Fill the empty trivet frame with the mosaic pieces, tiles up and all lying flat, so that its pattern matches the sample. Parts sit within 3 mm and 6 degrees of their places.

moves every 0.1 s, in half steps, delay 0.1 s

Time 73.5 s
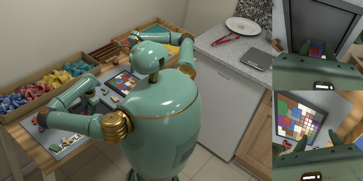C542 R515782618502600499508501600072e587723614 L456796534501600502574501433060e420745473

L500498500500500500497
L500500500
L500500500500500500497
hold
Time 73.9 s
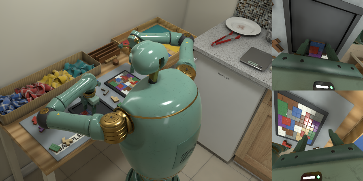C542 R515782618502600499508501600072e587723614 L456796534501600501574501433057e420745473

L501496499
L501494499
L500490497
L500484497
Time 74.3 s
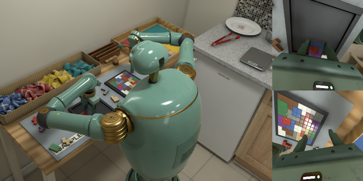C542 R515782618502600499508501600072e587723614 L456795534501600501574500433054e420744473

L500482500
L500486500e500496503
L500490500e501500501
hold
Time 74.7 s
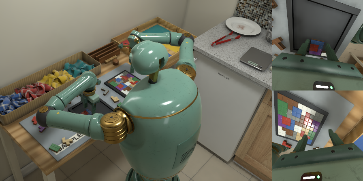C542 R515782618502600499508501600072e587723614 L456792534501600501574501433054e419743473

L501498499
hold
hold
L488494495500498500497
L474490491500496500497
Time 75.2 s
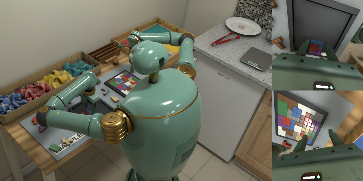C542 R515782618502600499508501600072e587722614 L456792534501600501574501433054e419743473

L455488486500492500497
L441488483500490500500
L430490482501490501497
L423494480501488501500
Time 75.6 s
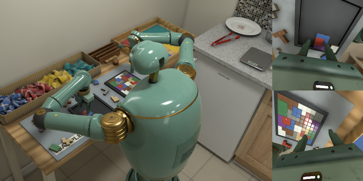C542 R515782618502600499508501600072e587722614 L446790531501600502578500437045e416740464

L419498481499486501497
L419498481499486501500
L419500481500488500500
L422500482500488500500
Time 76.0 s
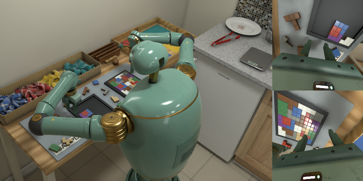C542 R515782618502600499508501600072e587722614 L431789528500600501583501444042e415740458

L427502482500488500500
L436504482501490501500e500510479
L450506486501492501497
L465506491500494503497
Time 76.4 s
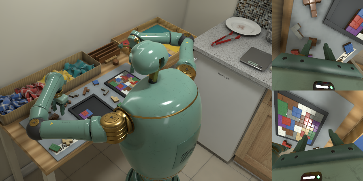C542 R515782618502600499508501600072e587723614 L414790523500600502587500451042e415741452

L482508495
L496512498
L501510499500500500500
L501506499
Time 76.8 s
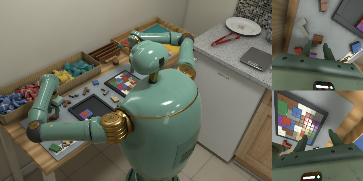C542 R515782618502600499508501600072e587723614 L411792523500600501588501453039e415742451

hold
hold
hold
L503506500
L504514502
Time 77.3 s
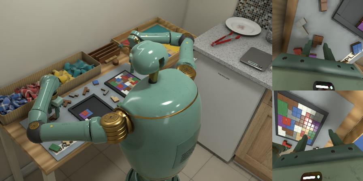C542 R515782618502600499508501600072e587723614 L411793523500600501588501453039e415742451

L503518500
L501516499
L501512499
L501508499
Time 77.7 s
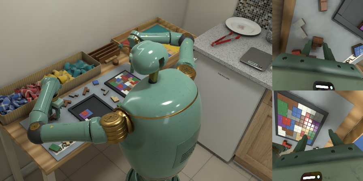C542 R515782618502600499508501600072e587723614 L411796523500600501588501453039e415744451

hold
hold
hold
L500498500500500500497
L500498500500500500497
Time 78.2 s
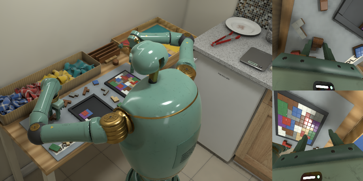C542 R515782618502600499508501600072e587723614 L412797523500600501588501453039e416745451

L500498500500500500497
hold
L501498499500500500497
hold
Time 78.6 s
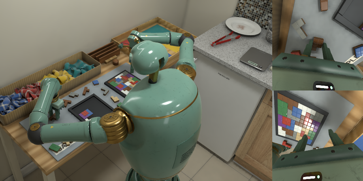C542 R515782618502600499508501600072e587723614 L411797523500600501588501453031e416745451

L501500499500500500497
hold
L500498500500500500497
L500498500500500500497
L500498500500500500497
L501500499500500500497
L501500499500500500497
L501500499500500500497
L500498500500500500497
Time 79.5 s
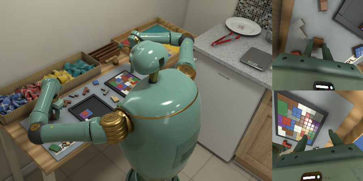C542 R515782618502600499508501600072e587723614 L412797523500600501588501453031e416745451

L500494500500500500497
L501488499500500500497
L501480499500500500497
L501472499
L508468500
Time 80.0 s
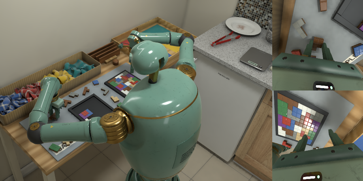C542 R515782618502600499508501600072e587723614 L412795523500600501588501453031e415744451

L521470500500502500500
L541472501500506500500
L558476502500508500500
L574482501500512500500
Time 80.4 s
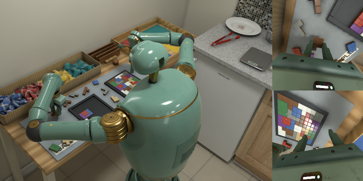C542 R515782618502600499508501600072e587723614 L417789523500600502587501451031e414739452

L585490502499512499497
L589496501499512499497
L591502502500514500497
L591502502500514500497
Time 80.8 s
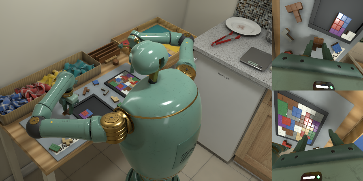C542 R515782618502600499508501600072e587723614 L435787523500600501583501444031e415738456

L591502502499514499497
L586502503500512497500
L581506503501512499500e510510542
L566508502500510500500e511514539
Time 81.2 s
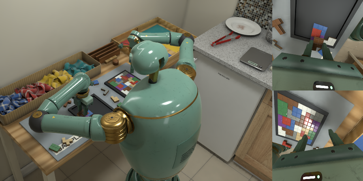C542 R515782618502600499508501600072e587723614 L451788524500600501577501437031e415738462

L550510498500506500497
L531510499499504499500
L513510499
L503510500
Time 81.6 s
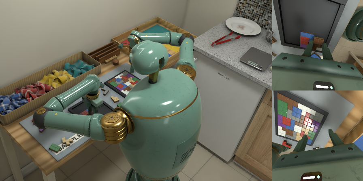C542 R515782618502600499508501600072e587723614 L462790524500600501574501432031e418741469

L500508500
L500504500
hold
hold
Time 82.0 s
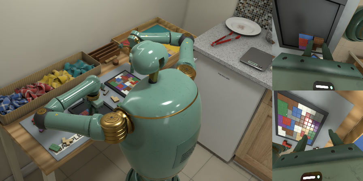C542 R515782618502600499508501600072e587723614 L462792524500600501574500432031e418742469

hold
L500502500
L499504499
L500506497
L501508499
L500508500
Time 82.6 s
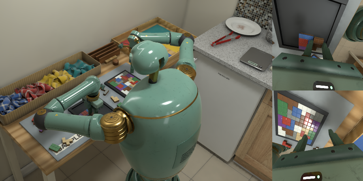C542 R515782618502600499508501600072e587723614 L462792524500600501574500432031e418742469

L499508499
L499506499
L499504499
L499502499
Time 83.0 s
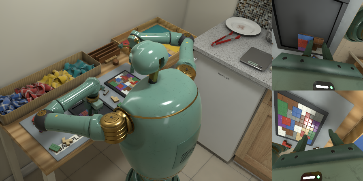C542 R515782618502600499508501600072e587723614 L462794524500600501574500432031e418744468

L499502499
hold
hold
L500500500501500501497
L500500500501500501497
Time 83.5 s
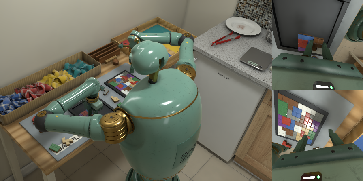C542 R515782618502600499508501600072e587723614 L461795524500600501574500432031e418744468

L501500499500500500497
hold
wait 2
L500500500500500500514
L500500500500500500507
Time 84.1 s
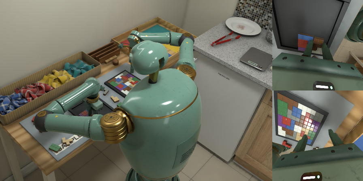C542 R515782618502600499508501600072e587723614 L461795524500600501574501432031e418744468

hold
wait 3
L501498499
L501496499
L501490499
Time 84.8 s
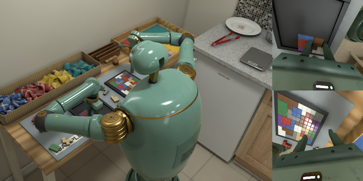C542 R515782618502600499508501600072e587723614 L461795524500600501574501432038e418744468

L500486500
L499484499
L499486499
L500490500
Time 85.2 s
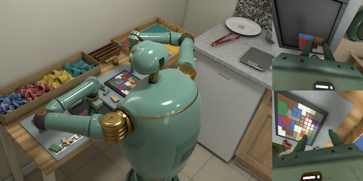C542 R515782618502600499508501600072e587723614 L461793524500600501574501432038e418742468

hold
L501498499
hold
hold
L504494513500498500518
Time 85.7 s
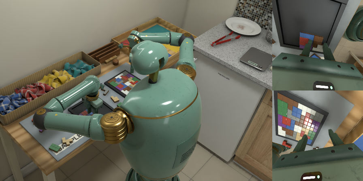C542 R515782618502600499508501600072e587723614 L461791524500600501574501432038e417741468

L507490532500496500500
L511490552500492500500
L515492565500490500500
L517492576500488500500e528498567
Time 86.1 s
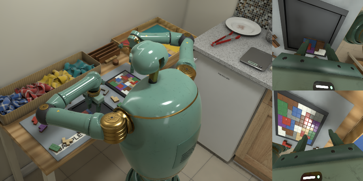C542 R515782618502600499508501600072e587723614 L463790532500600501576501435056e419740474

L520492582501486499500
L521496586503486500500
L521498589501486501500
L519498590501486501500
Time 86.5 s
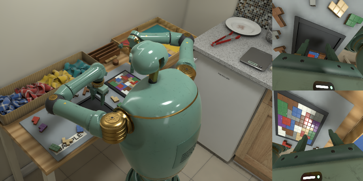C542 R515782618502600499508501600072e587723614 L467789551500600501583500444056e428738492

L518498592503486500500
L518500592503486500500
L519502587503486500500
L520506582503488500500
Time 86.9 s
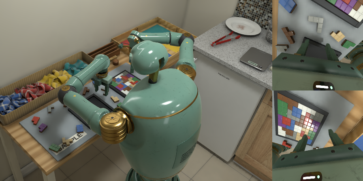C542 R515782618502600499508501600072e587723614 L471789568500600500588500452056e437738503

L517508573503488500500
L514510557503490500500
L510510542501494501500
L506512522
